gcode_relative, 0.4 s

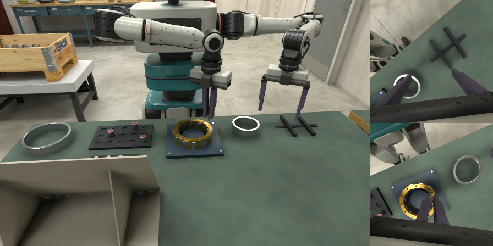R 348 117 964, 0 -1 -100, 47 88 -1, 12. L 316 384 952, 0 0 -100, 47 88 0, 122. Base. Camera 1078 24 1405, -84 1 -55, 2 100 -2

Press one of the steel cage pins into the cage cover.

T1 G91 G1 X-1.2 Y1.4 Z-17.9 A0.0 B0.0 C0.0 S0.0
